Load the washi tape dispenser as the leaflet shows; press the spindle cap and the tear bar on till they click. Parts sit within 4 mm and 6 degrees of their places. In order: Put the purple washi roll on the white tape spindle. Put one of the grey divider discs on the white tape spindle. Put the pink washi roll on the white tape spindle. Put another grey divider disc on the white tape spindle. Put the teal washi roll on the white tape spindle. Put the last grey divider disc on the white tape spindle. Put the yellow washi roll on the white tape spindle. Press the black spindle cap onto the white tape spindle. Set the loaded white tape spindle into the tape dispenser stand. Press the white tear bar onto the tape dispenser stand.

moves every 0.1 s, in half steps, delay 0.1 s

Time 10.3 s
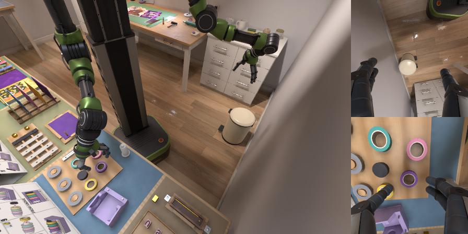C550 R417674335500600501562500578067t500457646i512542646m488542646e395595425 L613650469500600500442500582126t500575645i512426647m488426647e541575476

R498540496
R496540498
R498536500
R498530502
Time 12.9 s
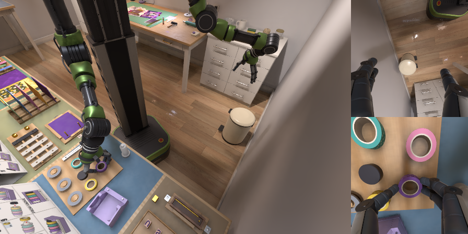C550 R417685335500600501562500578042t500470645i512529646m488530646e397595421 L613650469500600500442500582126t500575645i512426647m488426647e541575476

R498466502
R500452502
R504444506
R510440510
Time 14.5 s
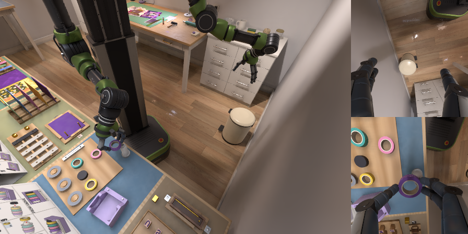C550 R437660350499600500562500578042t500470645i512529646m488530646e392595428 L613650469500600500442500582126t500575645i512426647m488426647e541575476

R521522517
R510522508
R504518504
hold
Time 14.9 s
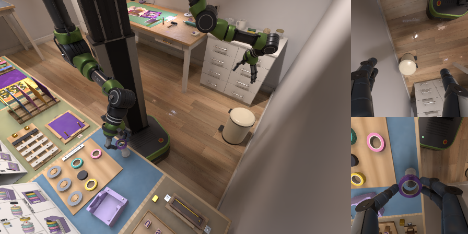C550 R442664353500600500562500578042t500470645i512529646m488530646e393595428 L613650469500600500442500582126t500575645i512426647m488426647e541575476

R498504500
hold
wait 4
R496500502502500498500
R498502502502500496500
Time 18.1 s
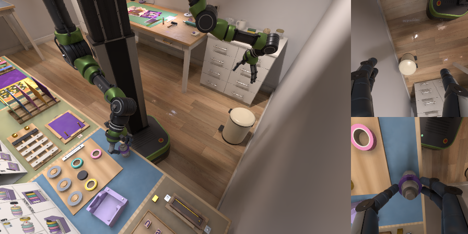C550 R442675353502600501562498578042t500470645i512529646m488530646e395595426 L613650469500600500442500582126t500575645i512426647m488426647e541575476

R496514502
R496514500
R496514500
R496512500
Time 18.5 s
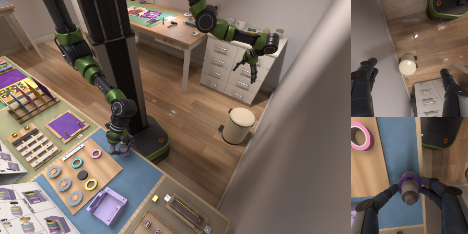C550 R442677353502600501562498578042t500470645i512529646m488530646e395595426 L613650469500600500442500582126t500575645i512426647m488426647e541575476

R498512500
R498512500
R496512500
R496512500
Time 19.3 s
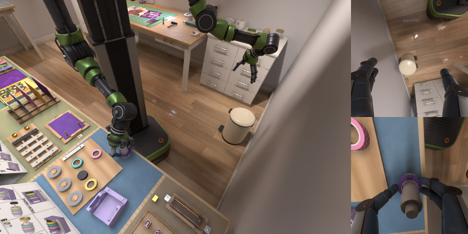C550 R442682353502600501562498578042t500470645i512529646m488530646e396595424 L613650469500600500442500582126t500575645i512426647m488426647e541575476

R498506502
R498504502
R498504502
R498502500
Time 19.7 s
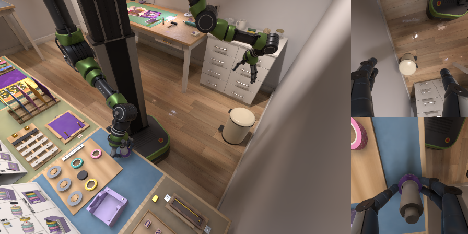C550 R442683353502600501562498578042t500470645i512529646m488530646e397595424 L613650469500600500442500582126t500575645i512426647m488426647e541575476

R498502500
hold
hold
hold
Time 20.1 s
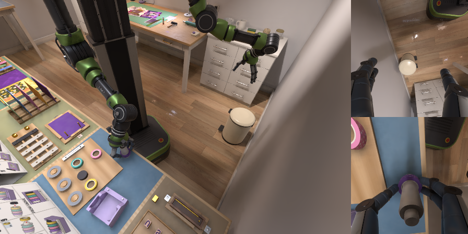C550 R442684353502600501562498578042t500470645i512529646m488530646e397595424 L613650469500600500442500582126t500575645i512426647m488426647e541575476

Rt500506499i500495499m500494499
Rt500501500i500499500m500499500
Rt500499500i500502500m500502500
Rt500497500i500503500m500503500
Rt500496500i500504500m500504500
Rt500492500i500508500m500507500
Rt500491500i500510500m500509500
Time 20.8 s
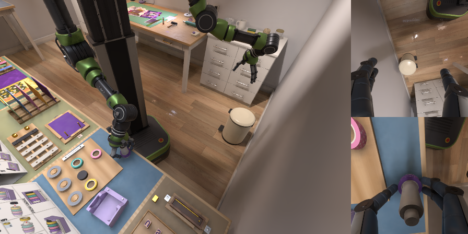C550 R442684353502600501562498578048t500466645i512532646m488533646e397595424 L613650469500600500442500582126t500575645i512426647m488426647e541575476

Rt500493500
hold
hold
R498496500
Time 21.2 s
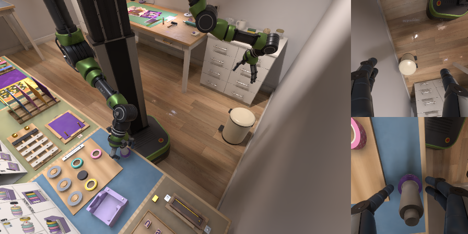C550 R442684353502600501562498578066t500458645i512541646m488541646e397595424 L613650469500600500442500582126t500575645i512426647m488426647e541575476

R498492500
R498480500
R498468502
R498452504
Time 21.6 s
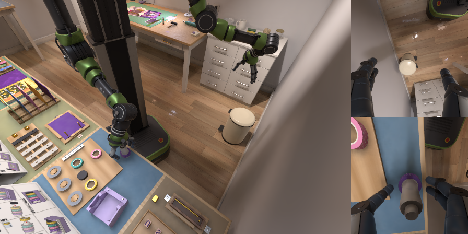C550 R442682353502600501562498578066t500458645i512541646m488541646e396595424 L613650469500600500442500582126t500575645i512426647m488426647e541575476

R500436502
R498426502502498500500
R496420500502496500500
R484426491500496500500
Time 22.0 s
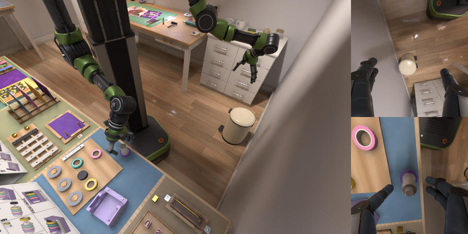C550 R442671353502600502562498579066t500458645i512541646m488542646e394595426 L613650469500600500442500582126t500575645i512426647m488426647e541575476

R467438478500496500500
R447458468500494500500
R434478459
R430492455498494502500
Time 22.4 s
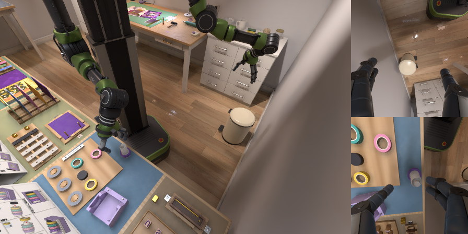C550 R436661349502600502559497581066t500458645i512541646m488542646e392595429 L613650469500600500442500582126t500575645i512426647m488426647e541575476

R428500455498494502500
R428504455498494502500
R428508457498494502500
R428510457498494500500
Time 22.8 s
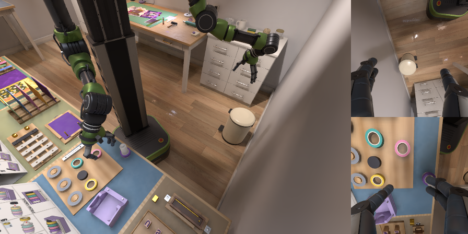C550 R424661341501600502556498583067t500458645i512541646m488542646e392595430 L613650469500600500442500582126t500575645i512426647m488426647e541575476

R428514457498494500500
R430518457498494502500
R432520459498494502500
R432522461498494502500
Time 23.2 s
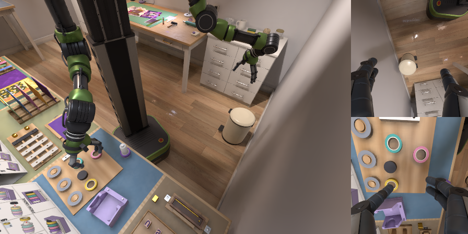C550 R412663333501600501553499585067t500458645i512541646m488542646e393595429 L613650469500600500442500582126t500575645i512426647m488426647e541575476

R432524461498494502500
R430524459498494502500
R430524459
R430524459498496500500
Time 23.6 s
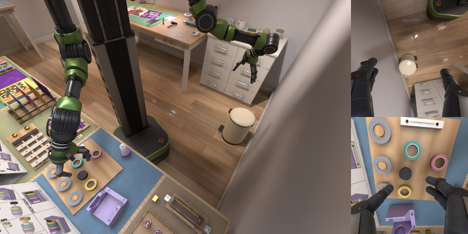C550 R400668326500600501550499587067t500458645i512541646m488542646e395595425 L613650469500600500442500582126t500575645i512426647m488426647e541575476

R434524459498496500500
R436526461
R438530463
R447536470
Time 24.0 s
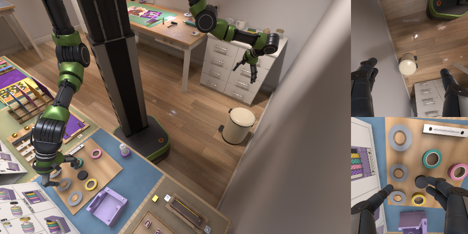C550 R389672319500600500548500588067t500458645i512541646m488542646e395595419 L613650469500600500442500582126t500575645i512426647m488426647e541575476

R461542478
R477542487
R488540495
R496532498
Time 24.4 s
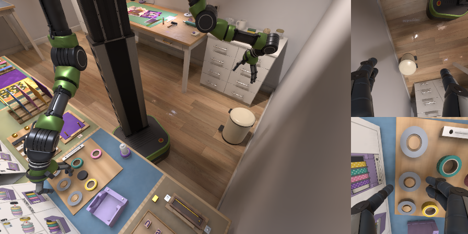C550 R382680315500600500548500588067t500458645i512541646m488542646e394594412 L613650469500600500442500582126t500575645i512426647m488426647e541575476

R498526500
R500518500
R500512500
R500508502
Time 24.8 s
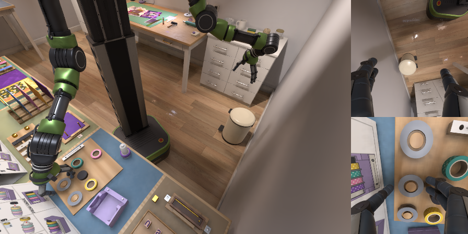C550 R382684314500600500548500588067t500458645i512541646m488542646e394594409 L613650469500600500442500582126t500575645i512426647m488426647e541575476

hold
hold
hold
Rt500504500i500496500m500496500
Rt500512500i500488500m500488500
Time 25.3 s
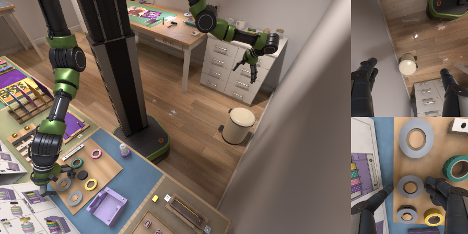C550 R383685314500600500548500588066t500458645i512541646m488541646e394593409 L613650469500600500442500582126t500575645i512426647m488426647e541575476

Rt500512500i500488500m500488500
Rt500512500i500488500m500488500
Rt500501500i500501500m500499500
Rt500506498i500498499m500496499
Rt500511497i500494498m500492498
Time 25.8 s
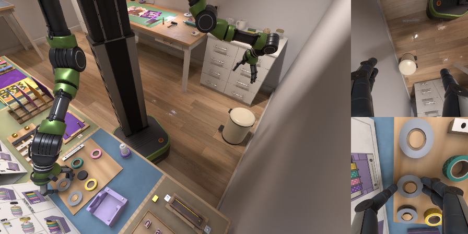C550 R383685314500600500548500588049t500466646i512532647m488533647e394593409 L613650469500600500442500582126t500575645i512426647m488426647e541575476

hold
Rt500512498i500491499m500489498
hold
Ri500491499m500489498
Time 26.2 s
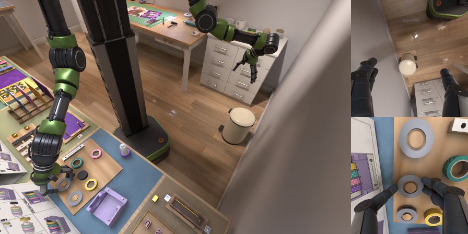C550 R383685314500600500548500588048t500468645i512532646m488534646e394593409 L613650469500600500442500582126t500575645i512426647m488426647e541575476

hold
hold
R498494500
R498488502
R498476502
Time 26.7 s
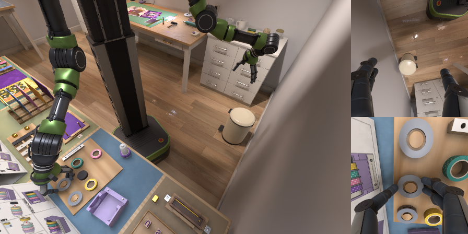C550 R383685314500600500548500588047t500468645i512532646m488533646e394593409 L613650469500600500442500582126t500575645i512426647m488426647e541575476

R500466504t500510498i500491499m500490499
R510450508
R523444517t500511497
R541450528500502500500t500512497
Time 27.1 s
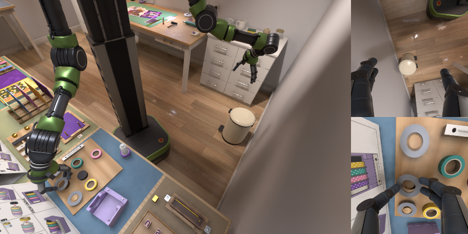C550 R383679315500600500548500588039t500472645i512527646m488529646e394594412 L613650469500600500442500582126t500575645i512426647m488426647e541575476

R552462534500504500500
R560470541502506500500
R562474541502506500500
R562474541500506500500
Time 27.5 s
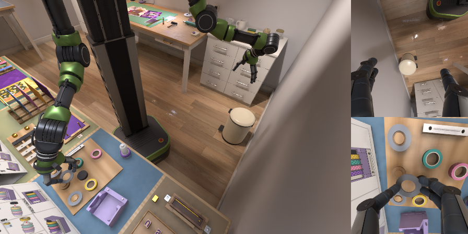C550 R392672320500600500550500587039t500472645i512527646m488529646e395595420 L613650469500600500442500582126t500575645i512426647m488426647e541575476

R562476541500506498500
R562476543500508498500
R562476543500508498500
R562474545502508500500
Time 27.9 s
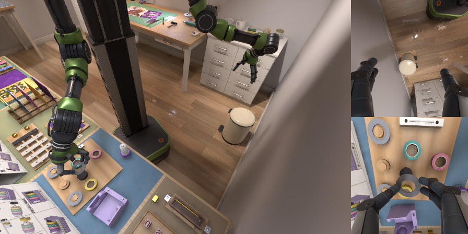C550 R403667328500600500553500585039t500472645i512527646m488529646e394595426 L613650469500600500442500582126t500575645i512426647m488426647e541575476

R564474545502508500500
R564476545502508500500
R564480545500506498500
R564486545500506498500
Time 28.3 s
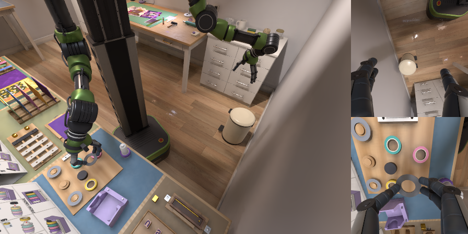C550 R415663335499600500558501582039t500472645i512527646m488529646e393595429 L613650469500600500442500582126t500575645i512426647m488426647e541575476

R564490543500506498500
R564494543502506498500
R564498543502506498500
R560498543
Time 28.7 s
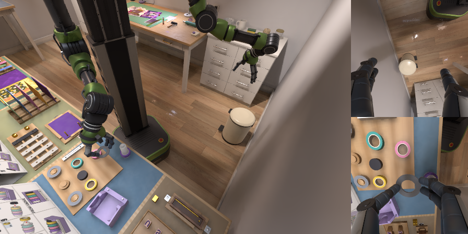C550 R426661343500600499561501579039t500472645i512527646m488529646e392595430 L613650469500600500442500582126t500575645i512426647m488426647e541575475

R556498541
R550502536500502500500
R543510530
R529520519
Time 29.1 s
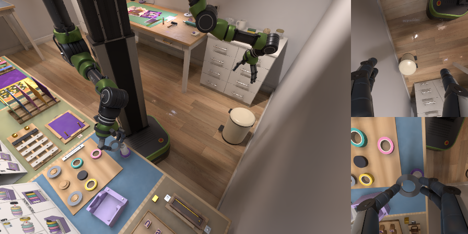C550 R437660350500600500562501578039t500472645i512527646m488529646e392595429 L613650469500600500442500582126t500575645i512426647m488426647e541575475

R518528511
R506530506
R500524502
R498518500
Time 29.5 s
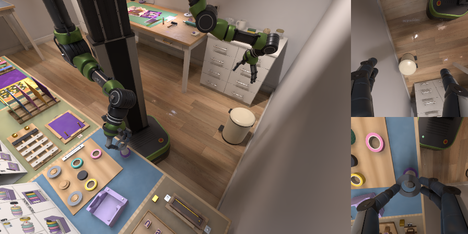C550 R442665353499600500563501578039t500472645i512527646m488529646e393595427 L613650469500600500442500582126t500575645i512426647m488426647e541575476

R498512500
hold
hold
R498500500
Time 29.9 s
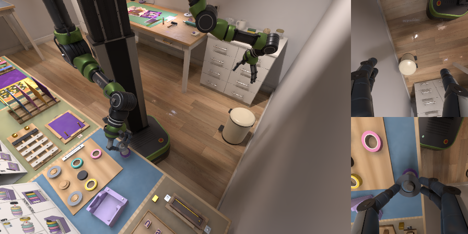C550 R442668353500600500563500578039t500472645i512527646m488529646e393595427 L613650469500600500442500582126t500575645i512426647m488426647e541575476

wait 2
R498498500
R498496502498500502500
R500496502494500504500
R500496504490500508500
R502496506490500508500
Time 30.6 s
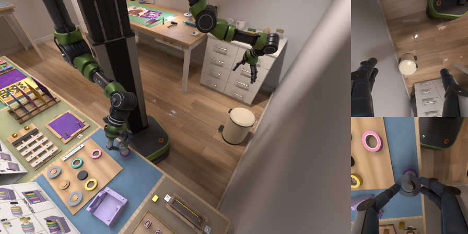C550 R442667353499600498563502578039t500472645i512527646m488529646e393595427 L613650469500600500442500582126t500575645i512426647m488426647e541575476

R502496506488500509500
R502498506490500510500
R500500504492500508500
R500502502
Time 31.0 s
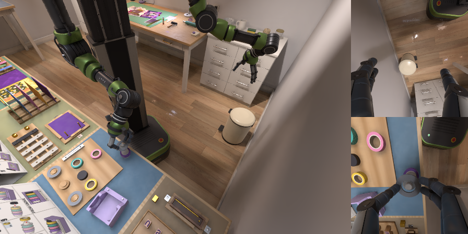C550 R442667354493599491562511577039t500472645i512527646m488529646e393595427 L613650469500600500442500582126t500575645i512426647m488426647e541575476

R498504502498500502500
R496506502
R496506502
R498506502
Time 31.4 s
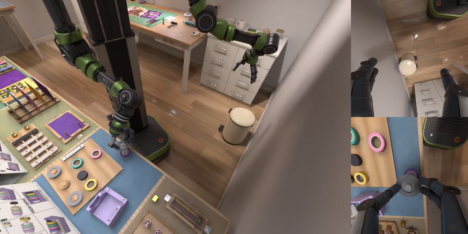C550 R443667354491599489562514577039t500472645i512527646m488529646e394595427 L613650469500600500442500582126t500575645i512426647m488426647e541575476

R498504502
R498506502
R498510500
R498512500
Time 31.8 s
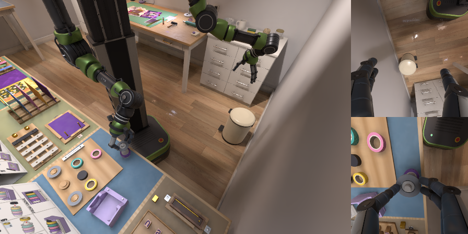C550 R443668354491599489562514577039t500472645i512527646m488529646e394595427 L613650469500600500442500582126t500575645i512426647m488426647e541575476

R498512500
R498512502
R498514502
R498514502
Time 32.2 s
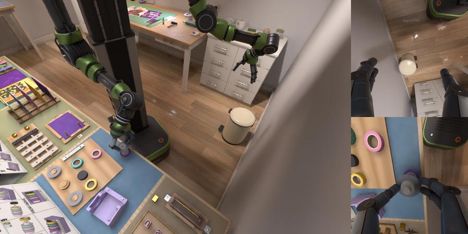C550 R443671354491599489562514577039t500472645i512527646m488529646e394595426 L613650469500600500442500582126t500575645i512426647m488426647e541575476

R498514502
R498514502
R498512500
R498512500
